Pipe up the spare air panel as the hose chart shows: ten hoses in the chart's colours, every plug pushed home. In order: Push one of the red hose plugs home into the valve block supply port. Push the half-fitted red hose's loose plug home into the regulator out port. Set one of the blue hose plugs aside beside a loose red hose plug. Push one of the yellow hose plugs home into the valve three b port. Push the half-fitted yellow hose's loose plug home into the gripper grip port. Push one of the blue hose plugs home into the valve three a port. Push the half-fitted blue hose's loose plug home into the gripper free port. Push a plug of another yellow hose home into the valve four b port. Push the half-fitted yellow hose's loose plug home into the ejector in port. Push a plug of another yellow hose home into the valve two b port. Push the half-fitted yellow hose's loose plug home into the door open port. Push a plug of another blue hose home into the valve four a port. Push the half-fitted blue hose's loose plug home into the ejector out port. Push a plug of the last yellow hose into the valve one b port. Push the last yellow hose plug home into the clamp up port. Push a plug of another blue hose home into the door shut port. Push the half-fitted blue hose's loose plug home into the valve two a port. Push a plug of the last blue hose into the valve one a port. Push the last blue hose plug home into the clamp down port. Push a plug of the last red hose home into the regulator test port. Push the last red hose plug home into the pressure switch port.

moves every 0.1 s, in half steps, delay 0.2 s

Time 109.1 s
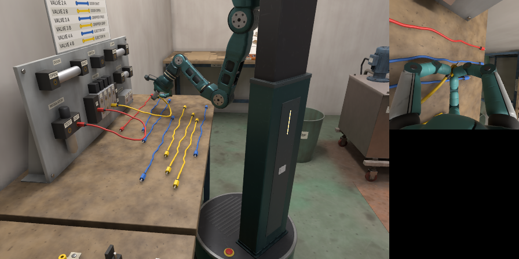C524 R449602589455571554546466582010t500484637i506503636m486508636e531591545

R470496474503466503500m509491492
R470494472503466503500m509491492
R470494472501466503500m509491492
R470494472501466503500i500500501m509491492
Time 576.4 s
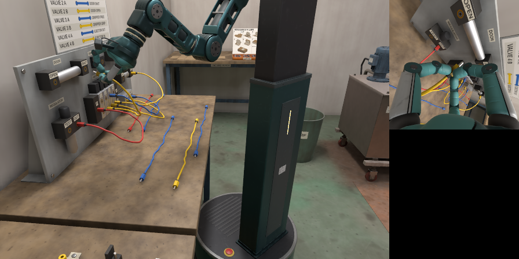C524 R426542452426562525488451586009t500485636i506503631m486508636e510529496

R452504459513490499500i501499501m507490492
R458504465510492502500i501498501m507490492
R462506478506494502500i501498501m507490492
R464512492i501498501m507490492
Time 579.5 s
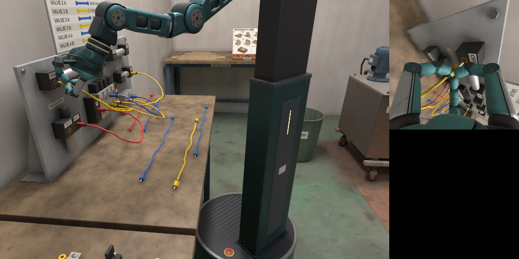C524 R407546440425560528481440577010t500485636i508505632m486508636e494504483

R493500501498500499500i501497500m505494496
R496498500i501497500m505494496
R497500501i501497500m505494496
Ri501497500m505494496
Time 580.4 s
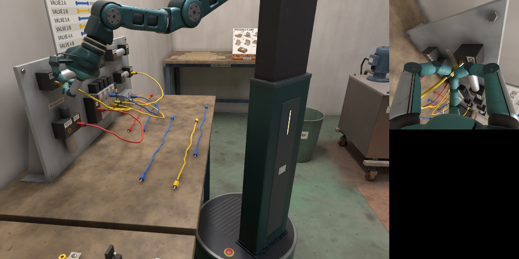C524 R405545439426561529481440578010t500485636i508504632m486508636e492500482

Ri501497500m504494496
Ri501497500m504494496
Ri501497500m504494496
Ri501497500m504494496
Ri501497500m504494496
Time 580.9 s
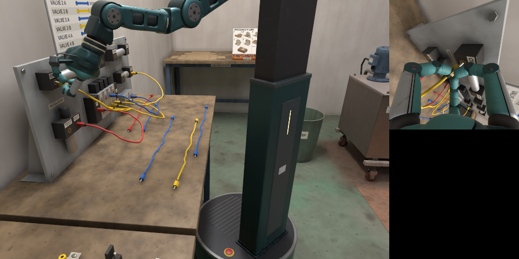C524 R405546439426561529481440578010t500485636i507504632m486508636e492500482

R498502504i501497500m504494496
R497504503i501497500m504494496
Ri501497500m504494496
R499498502i501497500m504494496
Ri501497500m504494496
Ri501497500m504494496
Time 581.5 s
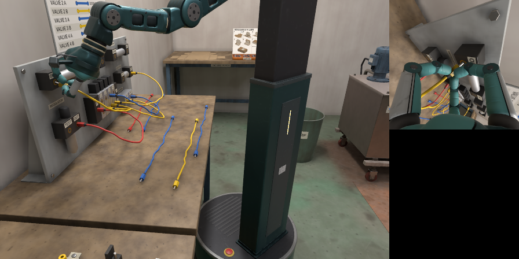C524 R404546440426561529481440578010t500485636i507504632m486508636e492499482

R500500500i501497499m504494496
Ri501497499m504494496
Ri501497500m504494496
Ri502497500m504494496
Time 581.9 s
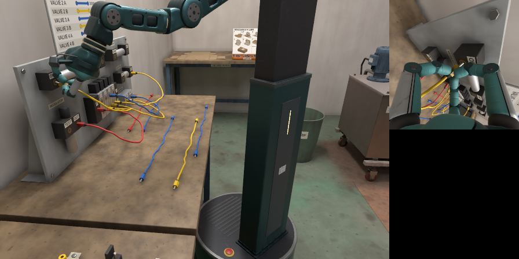C524 R404546440426561529481440578010t500485636i507504632m486508636e492500482

Rt500504498i504499503m503496498
R499502502t500504497i503499502m504495497
Rt500505496i501498501m505495496
Rt500506496i499497499m505494496
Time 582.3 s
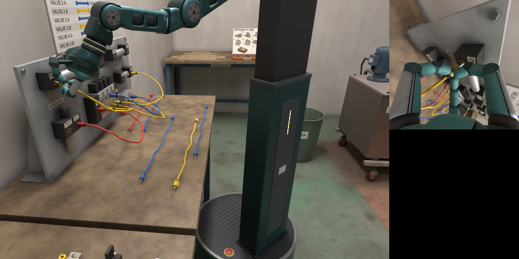C524 R404546440426561529481440578010t500485636i507504631m486508636e492500482

Ri499497499m505494496
Ri500497499m505494496
Ri500497500m505494496
R500500500i501497500m505494496
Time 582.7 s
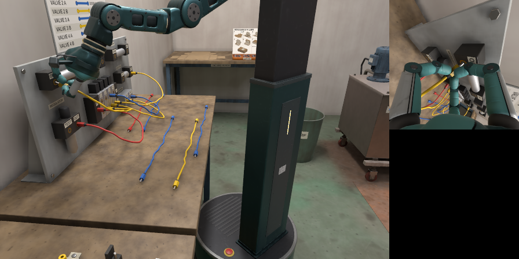C524 R404546440426561529481440578010t500485636i507504632m486508636e492500482

Ri501498501m505494496
Ri501498501m505494496
Ri501498501m505494496
Ri501498501m505494496
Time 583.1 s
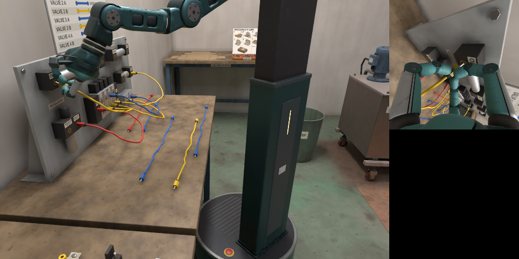C524 R404546440426561529481440578009t500485636i507504631m486508636e492500482

R497500501i502498501m505494496
Ri502498501m505494496
R497500501i502498501m505494496
R497498501i502498501m505494496
R498494499501500503500i502498501m505494496
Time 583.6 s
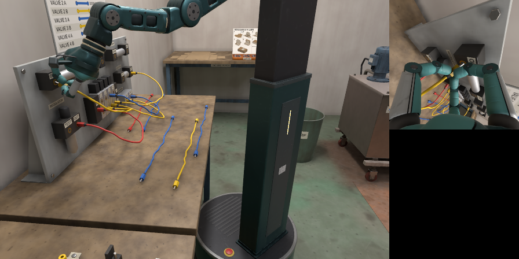C524 R404546440426561529481440578009t500485636i507504631m486508636e492499482

R496488498500500504500i502498502m505494496
R496486498500498504500t500506495i501497500m506494495
R496486498500498504500t500505496i500500501m506493495
R496484498500498506500t500506495i498499499m507493494
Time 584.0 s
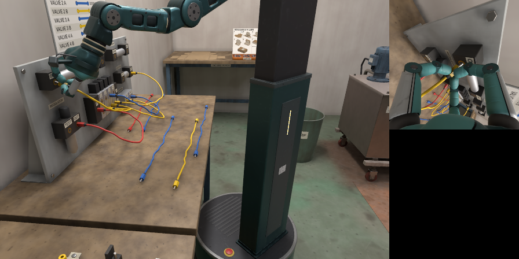C524 R404545440425560529482440578010t500485636i507504632m486508636e492499482

R496486498t500507495i497498498m508492493
R496490500m508492493
Rm508492493
Ri500500499m507492494
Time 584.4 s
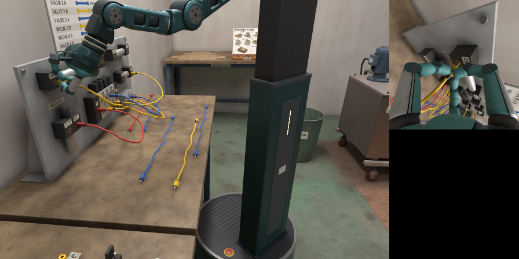C524 R404543440424558528482439577008t500485636i505503631m486508636e493502482

Rm507492494
Ri501500500m507492494
Ri500500501m508492494
Rm508492494
Ri499500500m508492494
Rm508492494
Rm507492494
Rm507492494
Rm507492494
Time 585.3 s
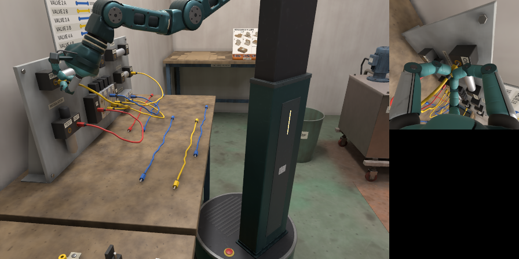C524 R404543440424558528482439577008t500484636i505503631m486508636e493502482

Rm508492494
Rm507492494
R496498498501500503500m507492494
R496498498500500504500m507492494
R496498498m507492494
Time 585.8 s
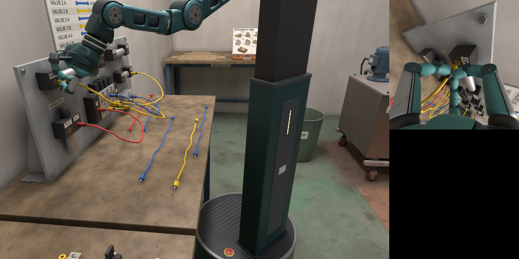C524 R404543440423558528482439577008t500484636i504503631m486508636e493502482

R496500498500498504500m507492494
Rt500508494m507492494
Rm507492494
Rm507492494
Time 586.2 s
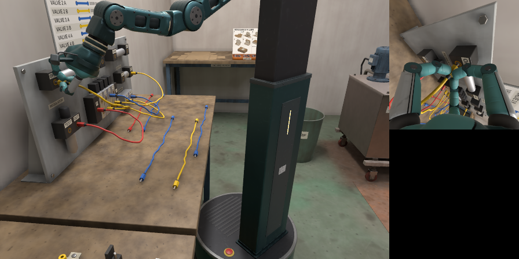C524 R404543440422556528484438577008t500485636i504502630m486508636e494502482

Rm507492494
Rm507492494
Rm507492494
Rm506492494
Rm506492495
Rm506492495
R496498500m506492495
Rm506492495
R493496501m506492495
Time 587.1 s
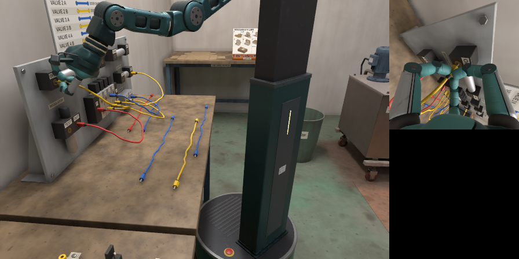C524 R404544440422555528484438577008t500485636i504502630m486508636e494503482

R491496501m506492495
R490496502m506492495
R488494502m507492495
R488494502t500507495m507492495
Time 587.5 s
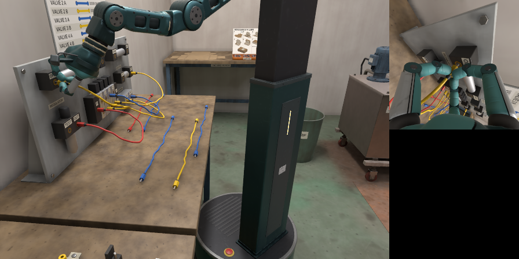C524 R403544440422556528483438577008t500485636i504502630m486508636e493502482

R488494504m507492495
R488496504m507492495
Rm507492494
Rm507491494
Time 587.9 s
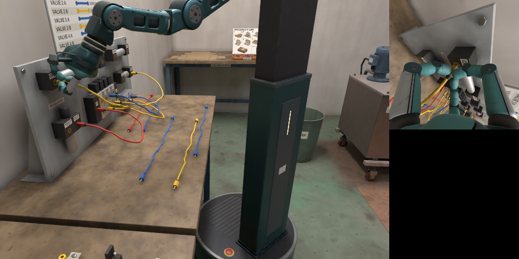C524 R403543440422556528483438577008t500485636i504502630m486508636e493501482

Rm507491494
Rm507491494
Rm507491494
Rm507491494
Rm507491494
Rm507491495
Rm507491495
R490494502m507491495
Rm506491495
R490494504m506491495
R488494504m506491495
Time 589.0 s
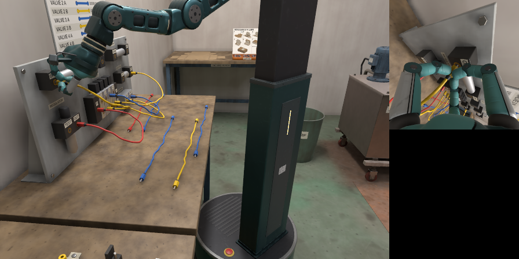C524 R402543440422556528483438577008t500485636i504502630m486508636e493501482

R488496504m506491494
R486494503m506491495
Rm506491494
Rm506491495
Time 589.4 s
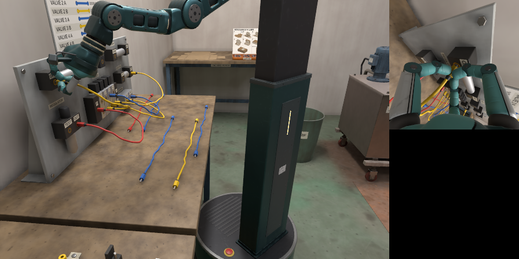C524 R402543440422556528483438577008t500485636i504502630m486508636e492500482

Rm506491495
R490496504m506491495
Ri500500499m506491495
Rm506491495
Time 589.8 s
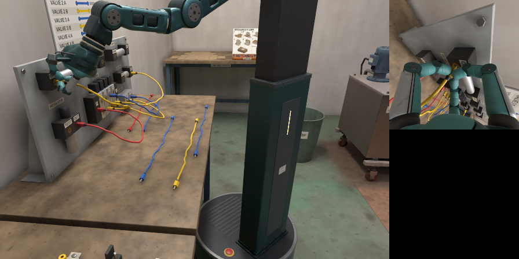C524 R402543440422556528483438577008t500485636i504502630m486508636e492500482

Rm506491495
Ri500500501m507492494
Rm507492494
Rt500506496m506493495
R492498503t500503498i500500499m503497498
R497498501t500499500m500500501
Ri501501499m499501500
R497500501t500498500i502501500m498501500
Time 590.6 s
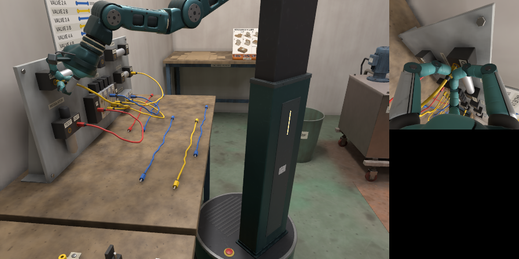C524 R402543440422556528483438577008t500484636i504502630m486508636e492500482

Rt500498500i503502501m498501500
R502500501m498501500
hold
Ri503501501m501500500
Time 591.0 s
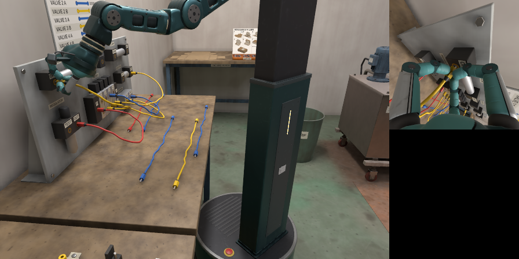C524 R401543440422555528484438577012t500482636i506503629m484509636e492501482

Ri506503504m501500500
Ri506504504
Rt500501500i506504505
R503500499
hold
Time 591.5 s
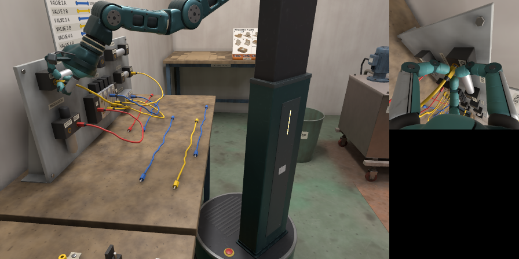C524 R402543440422555528484438577016t500481636i511506632m484509636e493501482

R503500499499500502500
R507502499500498504500
R513504499502494510500i500500499
R520504500504492512500
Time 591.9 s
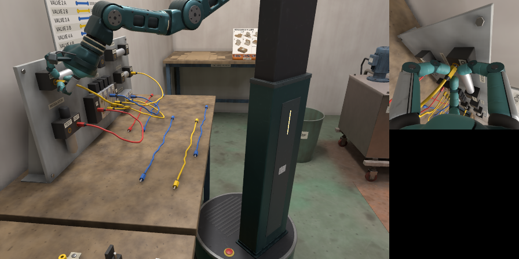C524 R402543440421555528484438577018t500482636i514508635m484509636e493502482

R522506500503492514500i499499499
R514506502502494512500i500500501
R508506501i501500501
R502502501501498503500i501501501
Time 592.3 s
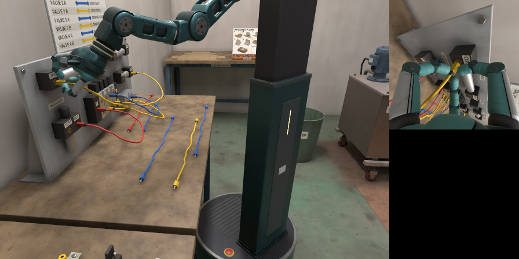C524 R405544440416548524485436575018t500482636i514508634m484509636e499511485

Ri501501501
hold
hold
hold
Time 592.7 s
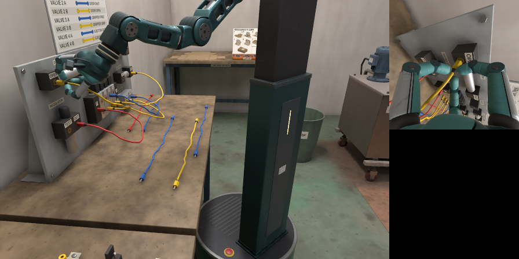C524 R406544440414545523486435574019t500482636i515508635m484509636e500514486

Rt500505500i496498500m504498500
hold
Rt500502500i499499500m502499500
Rt500504497i494496496m507496496
Rt500501500i499499500m501499500
